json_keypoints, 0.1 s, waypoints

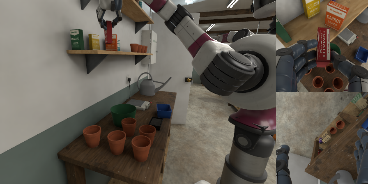R 638 -448 1264, 0 0 -100, 0 100 0, 126, tips 0 -75 145, 23 74 147, 0 74 147, -23 74 147. L 515 450 1521, 76 -5 -65, -7 -100 0, 19, tips 0 21 144, 23 -17 146, 0 -17 146, -23 -16 146. Camera -172 621 1378, 86 -42 -27, -44 -90 2
{"right": {"points": [637.8, -447.7, 1383.8, 637.6, -520.7, 1263.8, 637.6, -374.6, 1263.8], "thumb": [0.0, -75.3, 145.1], "index": [23.0, 73.6, 146.7], "middle": [0.0, 73.6, 146.7], "ring": [-23.0, 73.6, 146.7]}, "left": {"points": [423.6, 456.9, 1598.4, 513.4, 430.8, 1520.7, 516.1, 470.2, 1520.5], "thumb": [0.0, 20.6, 144.3], "index": [23.0, -17.0, 146.2], "middle": [0.0, -16.6, 146.3], "ring": [-23.0, -16.3, 146.0]}}

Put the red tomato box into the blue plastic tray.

{"right": {"points": [636.9, -447.9, 1384.4, 637.0, -521.1, 1264.5, 637.0, -375.0, 1264.3]}, "left": {"points": [413.7, 474.6, 1599.3, 497.4, 434.6, 1522.1, 505.0, 458.4, 1522.1], "thumb": [0.0, 4.9, 137.9], "index": [23.0, -8.0, 143.2], "middle": [0.0, -7.6, 143.3], "ring": [-23.0, -8.0, 143.1]}}
